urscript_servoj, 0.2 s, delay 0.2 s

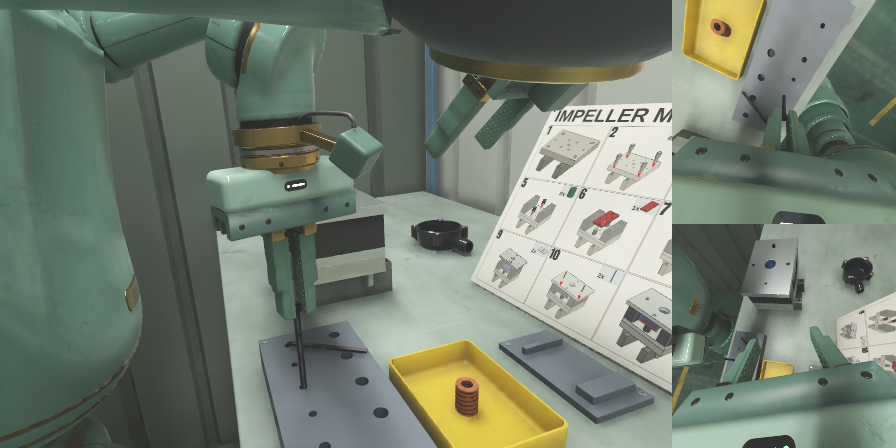R joints 85 40 -67 84 -92 101 84, 510 -118 248, -23 67 -71, 95 32 0, 70. L joints 112 -19 -110 90 126 -78 51, 316 -153 126, 0 0 -100, -97 -25 0, 9. Torso joints 305. Base. Camera 265 -479 287, 26 92 -27, 95 -29 -7
servoj([1.4913, 0.6934, -1.1747, 1.4692, -1.6043, 1.7683, 1.4640]) # right
rq_move(93) # right
servoj([1.9602, -0.3332, -1.9117, 1.5744, 2.2048, -1.3689, 0.8895]) # left
rq_move(235) # left
set_torso([0.305])
set_base([0.000, 0.000, 0.0000])

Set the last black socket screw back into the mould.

servoj([2.0240, -0.3142, -1.8644, 1.5868, 2.2781, -1.4085, 0.9161]) # left
rq_move(255) # left
